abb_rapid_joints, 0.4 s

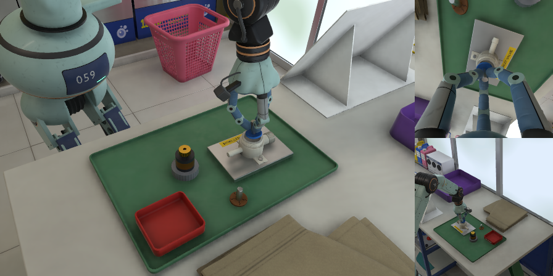R joints -5 36 90 -2 36 -141, 571 52 92, 16 1 -99, -83 55 -13, 6, tips 0 -10 146, 11 7 146, -9 5 147. Torso joints 254. Camera 822 -419 531, -46 58 -68, 77 64 3
MoveAbsJ [-5.1,36.0,89.8,-1.6,36.1,-140.7], vmax, fine, tool0;
g_MoveTo 6.4;
Set_thumb [0.0,-9.9,145.6];
Set_index [11.4,6.6,146.0];
Set_middle [-9.2,5.2,146.5];
Set_torso [254.1];

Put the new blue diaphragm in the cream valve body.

MoveAbsJ [-5.0,36.9,89.6,-1.4,35.9,-140.8], vmax, fine, tool0;
g_MoveTo 0.0;
Set_thumb [0.0,-0.3,140.3];
Set_index [-3.3,0.1,138.0];
Set_middle [4.9,-1.9,138.5];
